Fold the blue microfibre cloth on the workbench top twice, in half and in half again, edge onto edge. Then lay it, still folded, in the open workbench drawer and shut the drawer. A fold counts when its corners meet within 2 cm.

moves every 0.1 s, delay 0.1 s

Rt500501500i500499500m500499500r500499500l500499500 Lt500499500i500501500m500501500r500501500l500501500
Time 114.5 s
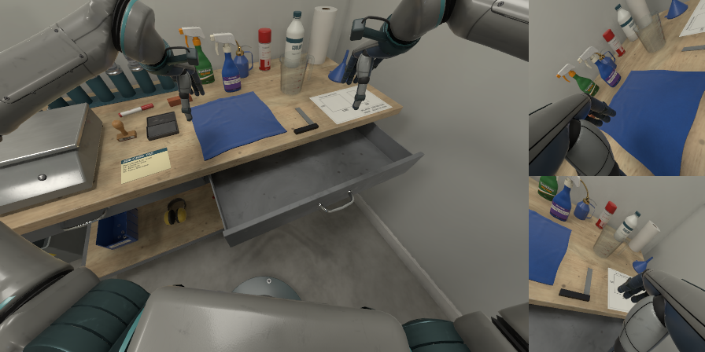C554 R555560361500600500503500600093t515490622i521603619m504605623r487605619l472601598e598524261 L452571361500600499498499400093t515510622i521397619m504395623r487394619l472398598e393544274

R492504505500499500500t500505500i500496501m500495500r500495500l500497502 L501502499500498500500t500495500i500504501m500505500r500505500l500503502
R479511513500496500500t500506500i500495502m500494500r500494500l500496502 L501506498500494500500t500494500i500505502m500506500r500506500l500504502
R469517521500494500500t500511500i500491503m500489500r500489500l500493504 L501510498500490500500t500489500i500509503m500511500r500511500l500507504
R464520525500494500500t500505500m500494500r500495500 L501511499500488500500t500494500m500506500r500505500l500506503
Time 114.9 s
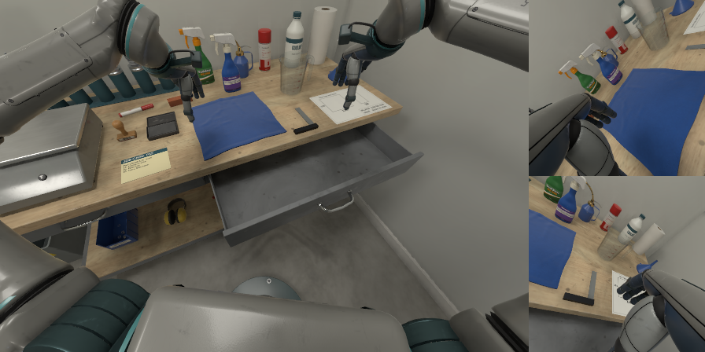C554 R547564366500600500498500600087t515497622i521598621m504599623r488598620l472597601e593524267 L452573360500600499506499400087t515503622i521402621m504401623r488401620l472403601e393544274

R462521525500493500500t500512500i500490502m500488500r500489500l501494503 L503511498500488500500t500488500i500510502m500512500r500511500l500506503
R462520525500493500500t500505500i499500500m500499500r500495500l501496502 L503511497500489500500t500495500i499500500m500501500r500505500l500504502
R462520525501493500500t501514500i500495501m500497500r500495500l500496501 L503511497500489500500t500486500i500505501m500504500r500505500l500504501
R462521525501493501500t500502500i500491501m500495500r500497500l500496502 L502511498500488500500t500498500i500509501m500505500r500504500l500504502
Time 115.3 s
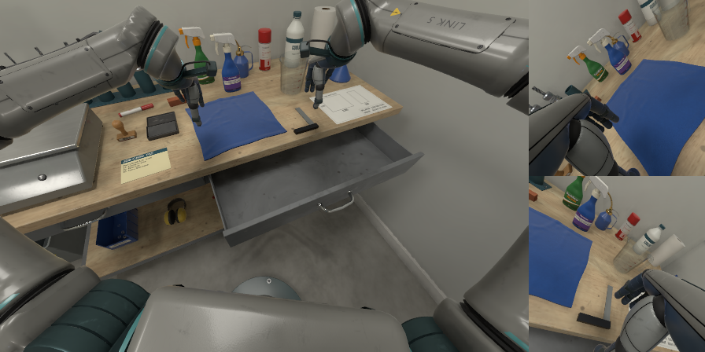C554 R533572375500600499490501599071t515505622i521592622m504591623r488590620l472591603e585527277 L453577359500600500522500402071t515495622i521408622m504409623r488410620l472409603e394543275

R462522525501493501500t500508500i500489501m500488500r500489500l500491503 L502512498500488500500t500492500i500511501m500512500r500511500l501509503
R462523525500492500500t500506500i500488500m500488500l500494502 L502513497500487500500t500495500i500512500m500512500r500511500l500506502
R467526521501493500500t500507500i500491500m500488500r500489500l500491502 L502518497500489500500t500493500i500509500m500512500r500511500l500509502
R475531516501496500500t500505500i500492500m500488500r500488500l500489502 L502526498500493500500t500495500i500509500m500512500r500512500l500511502
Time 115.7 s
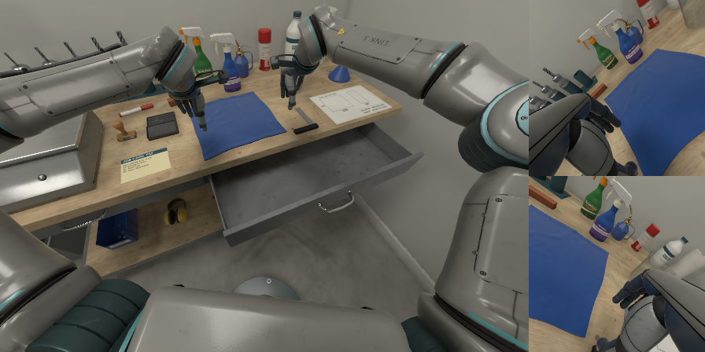C554 R516582385500600499479501598051t515514622i521579623m504580623r488580620l472583606e573533289 L454582358500600500539500408051t515486622i521421623m504420623r488420620l472417606e397541276

R486533510t500505500m500489500r500489500l500489502 L502531498t500495500i500505500m500508500r500507500l500511502
R495531504t500506500i500493500m500494500r500494500l501491501 L501530499500499500500t500494500i500507500m500506500r500506500l500509501
R499521500t500507500m500497500r500497500 L500521499t500493500m500503500r500503500
R501508500t500508500 Lt500492500
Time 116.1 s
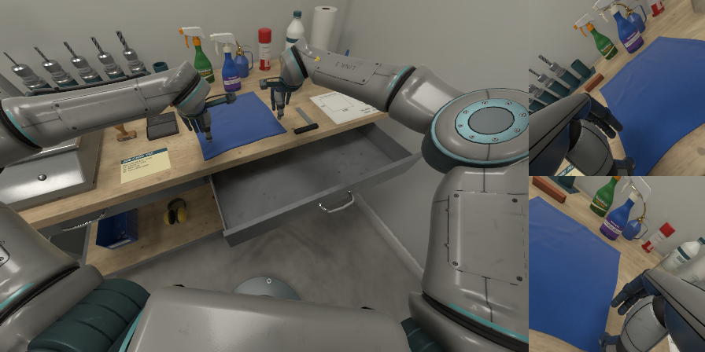C554 R511595388501600500476500597034t515520622i521571623m504569623r488569620l472571608e568540294 L455595357500600500544500410035t515480622i521429623m504430623r488429620l472429608e397543278

Rt500509497i500492499m500496499 Lt501490497i500508499m500504499
Rt502519493i500487497m500493498 L500500500t502480493i500513497m500507498
Rt500501500i500501500m500501500 Lt500499500i500499500m500500499
R500509499500499500500t499496502m500503501 L499508499500499500500m500498501
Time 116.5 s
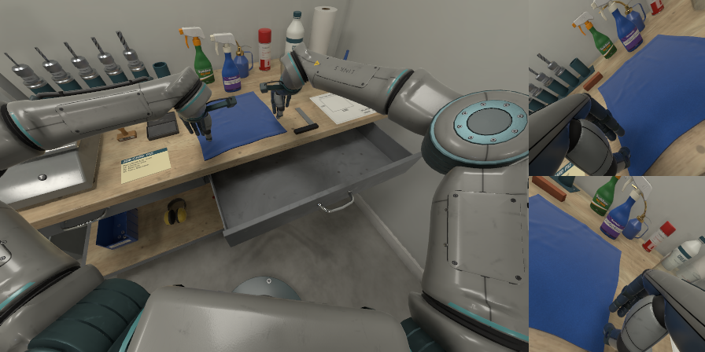C554 R511596389500600500476500597012t516535619i521560622m504564622r488569620l473570608e568541295 L455596357500600500544500410012t517465619i521440622m504436622r488431620l472430608e397544279

R501521498500498500500m500504501 L498521497500498500500m500496501
R502528497500498500500 L497528497500498500500t499505501
R502528498500498500500 L497528497500498500500
R501524498500498500500 L497523497500498500500
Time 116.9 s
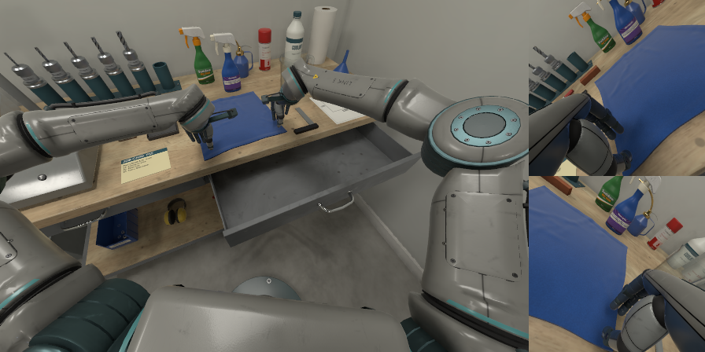C554 R512605388500600500474500597025t515528622i521568623m504568623r488569620l473570608e570543295 L454605356500600500546500411025t515472622i521432623m504432623r488431620l472430608e396546279

R501519498500498501500 L498518497
R501512499 L499513498500499500500
R500508499 L500507499
R500507500 L500504500
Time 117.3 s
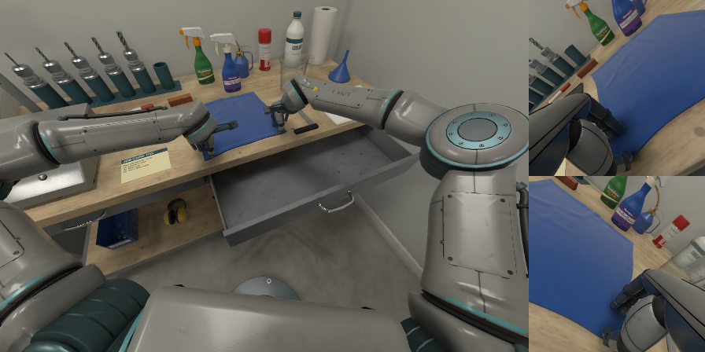C554 R512611388499600501472499596025t515528622i521569623m504568623r488569620l473570608e572546297 L453612356500600500547500412026t515473622i521432623m504432623r488431620l472430608e395549281

R500506500t500500501i500498500m500499500r500497500l500502500 L500504501t500500501i500502500m500501500r500502500
R500505500t500504500i500493499m500495500r500493500l500498500 L500504501t500496500i500506499m500505500r500506500l500503500
hold
Rt500504500i500494499m500495500r500493499l500498500 Lt500495500i500506499r500506500l500504500
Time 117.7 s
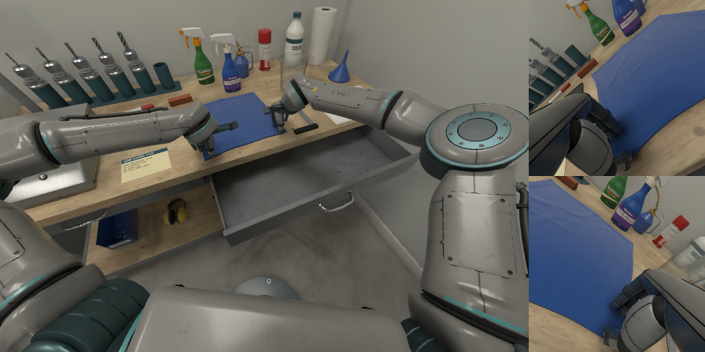C554 R512611388499600501472499596021t515529622i521566623m504566623r488564620l473570608e572546297 L453612356500600501547501412022t515472622i521435623m504434623r488435620l472431608e395549281

R500504501t500504500m500495500r500493499l500499500 Lt500496500i500503500m500504500r500506500l500506500
Rm500495500l500499500 L500503501t500496500m500504500r500506500l500506500
Rt500504500m500495500r500495500 Lt500496500i500502500m500504500r500506500l500507500
Rt500504500m500495500r500496500 Lt500496500i500503499m500504500r500506500l500507499
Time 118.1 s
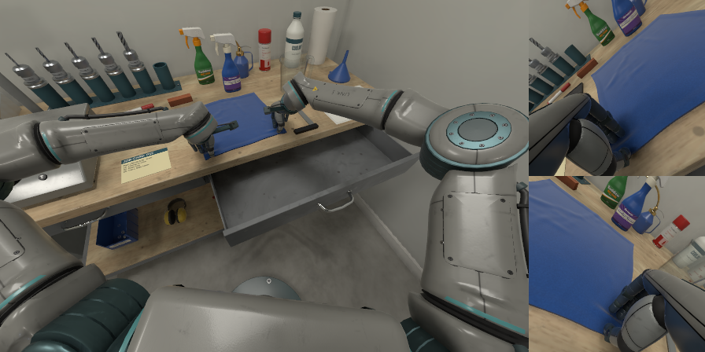C554 R512611388500600501472499596013t515532622i521562622m504560623r488557619l473568608e572546297 L453612356500600500547500412014t515468622i521438623m504439623r488442620l472438608e395549281

Rt500504500i500504501m500495500r500496500 Lt500496500i500504499m500504500r500506500l500506499
Rt500504500m500495500r500496500 Lt500496500m500504500r500506500l500505499
R500504501t500504500m500495500r500496500l500504500 Lt500496500i500499500m500504500r500506499l500501500
Rt500505500m500495500r500496500 Lt500495500m500504500
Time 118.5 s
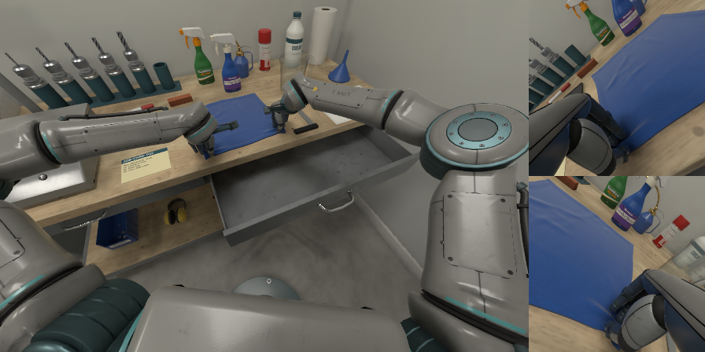C554 R512610388500600501472499596008t515536622i521564623m504555623r488551619l473568608e572546297 L453612356500600500547501412006t515464622i521442622m504443623r488450620l472445607e395549281

Rt500505500m500494500r500496500l500504500 Lt500495500m500505500
R500504501t500505500m500494500l500504500 Lt500495500m500505500r500501500l500501500
Rt500506499m500494499 Lt500494500i500496501m500506500l500502500
Rt500503499i500499500m500497499r500501500l500503500 Lt500498499i500495501l500497500
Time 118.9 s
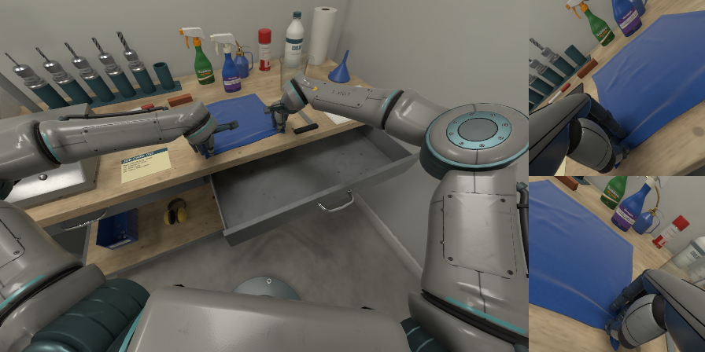C554 R512610388499600501472499596005t515538623i521565623m504551624r488548619l472573608e572546297 L453611356500600501547501412004t515462623i521440622m504446624r487452619l472445607e395549281

Rt502520491i500488497m501492496r500502500l500501500 Lt502480491i500505499m500507496r500495500l500501500
Rt505535480i499478494m502487493 L499504500t505464479i499518495m501512493r500496500l501502500
R500504501t507543470i499474491m502484491l501498500 L499503500t507456470i499525492m502516491l501503499
Rt507539472i499480492 Lt506460472l501502499
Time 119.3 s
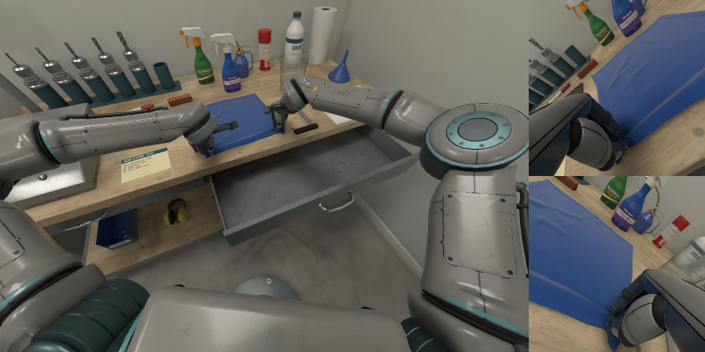C554 R512610388499600501472499596000t516543621i521557622m502550624r488549619l472574608e572546297 L453611356500600501547501412000t516456621i521440622m503446624r487449619l473446607e395548281

R501503500t507540471i500479491m504484491r500499500 Lr500501500l500502500
Rl500497500 Li501522492l500501500
Lt508461472m504516492l500496501
Ri500478491r500499500 Li500523491m504516492r500501500l500501500
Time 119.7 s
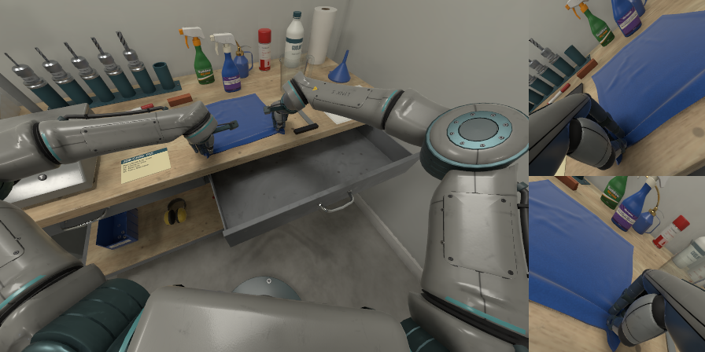C554 R512610387500600501472499596000t516544621i519557622m503550624r488548619l472571608e572546296 L453611356500600501547501412000t517455621i522440622m502449623r487449619l473448607e395548281

Rl500497500 Lt504460471i495524491m503515493r500502500l500501500
R502494498 L501492498t503459470i494525490r500503500l500501500
R503479495499500499500t506540471l500497500 L503478495499500500500l500501500
R505465491l500497500 L505466490m502514492l500501500
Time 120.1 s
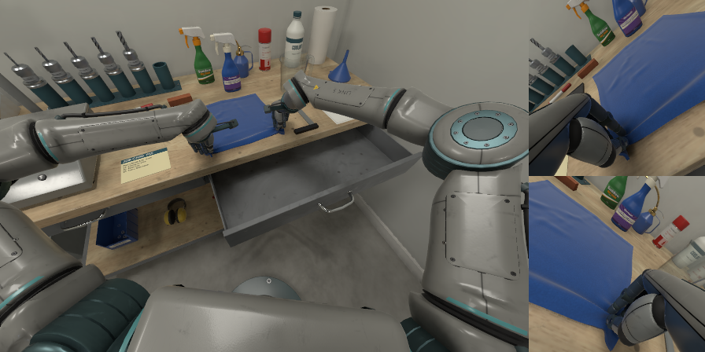C554 R512608386500600500472500596000t517544621i522557622m503550624r488548619l472568608e572545296 L453609355500600500548500412000t518454621i522439622m504452623r487451619l473447607e395548280

R507459486t506540471i498477490 L507460485t505459470
R510460481l501497500 L510460481l500501500
R512463478499501500500t506540471 L512464478499500500500l500501500
R513468476l501498500 L513468476
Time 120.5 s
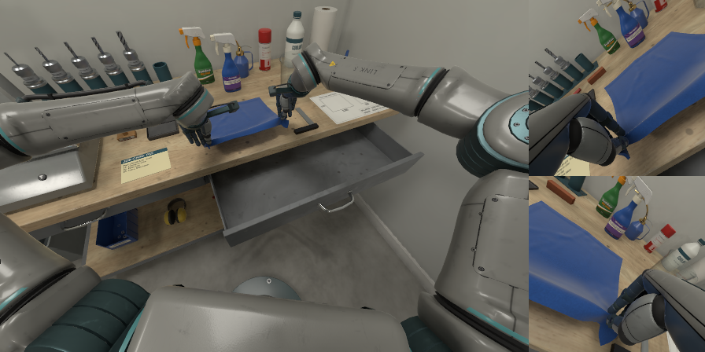C554 R516592380500600500472500596000t517545621i521557622m503550624r488548619l472565608e577538290 L457592348500600500547500412000t518453622i521439622m504451623r487452619l473449606e396542276

R513471474l500497500 L513471474l500501500
R512474475 L512475476
R511478479l500497500 L511479479l500501500
R507487487l500497500 L507487487
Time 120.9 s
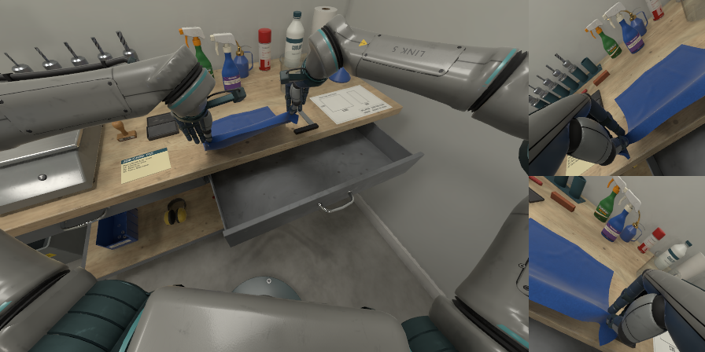C554 R521580369500600500472500596000t517545621i521558622m503550624r488548619l473562608e585531281 L462581338500600500547500412000t518453622i521439623m504451623r487452619l473450606e397536272

R503495495l500497500 L503495495l500501500
Rl500497500
Rl500496499 Ll500501500
hold
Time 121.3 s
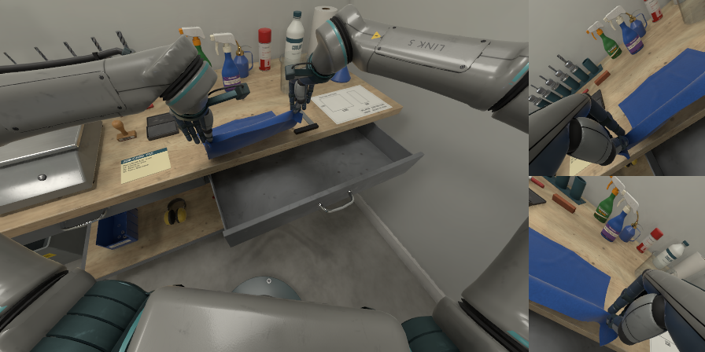C554 R523577367500600499473501596000t517545621i521558622m503550624r488548619l472558608e587529278 L464578335500600499547499412000t518453622i521439623m504451623r487452619l473451606e398534271

Ll500501500
Rl500502500
Rl500503501
hold
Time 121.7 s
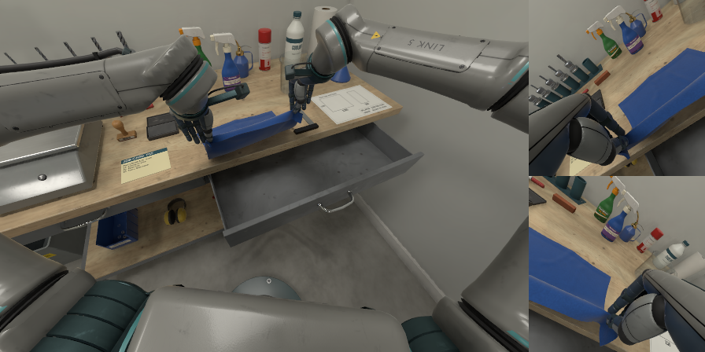C554 R523577367500600499473501596000t517545621i521558622m503550624r488548619l472557607e587529278 L464578335500600499547499412000t518453622i521439623m504451623r487452619l473451606e398534271

R499501501 L499500501
R495504509502500500500l501498500 L494504511501500501500
R490509520503500501500l501497499 L488509522503500501500
R486514527504500501500 L484514530504499502500e496512508
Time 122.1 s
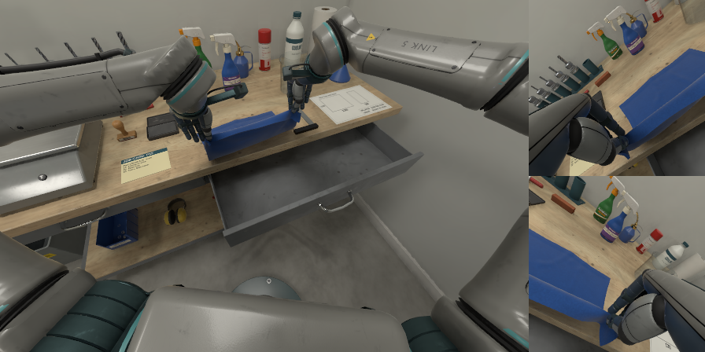C554 R521578370500600501472499596000t517545621i521558622m503550624r488548619l473558608e586530280 L462579339499600500547501412000t518453622i521439623m504451623r487452619l473452606e398534272

R484517530504500501500l500499500 L483517533504499502500e496513509
R485520529505500501500l500502500 L484520531505500502500
R486523526506500502500 L485522528506500502500
R487525524507500502500l500501500 L487524525506500503500
